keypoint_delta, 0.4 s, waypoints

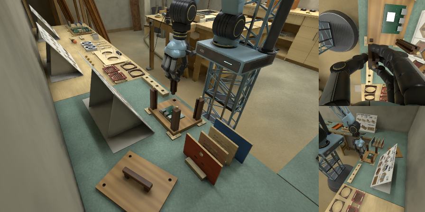R 86 393 750, -3 100 -2, -83 -4 -56, 20, tips 0 -21 175, 30 3 176, 0 23 179, -30 5 176. Base. Camera 554, 2 62 79, 100 -2 0

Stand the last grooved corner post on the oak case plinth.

R509523487488499490513500506t500507498i500500500m500489496r500500500 B500500500
